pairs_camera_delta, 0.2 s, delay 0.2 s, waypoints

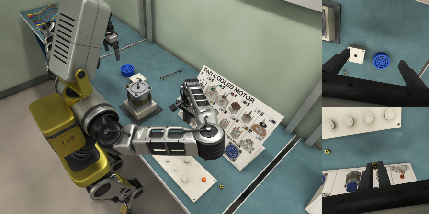R 123 62 970, 1 68 73, -70 -52 49, 12. L -271 -299 1152, 1 68 73, -64 -56 53, 110. Base. Camera 863, 0 -68 -73

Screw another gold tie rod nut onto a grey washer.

R: position x=-77 y=-85 z=+16 rotation rx=+0.2 ry=-12.0 rz=-12.3 grip=-5 | L: position x=+0 y=+0 z=+0 rotation rx=+0.1 ry=-0.2 rz=+0.0 | base forward=+0 left=+0 turn_left=+0.0
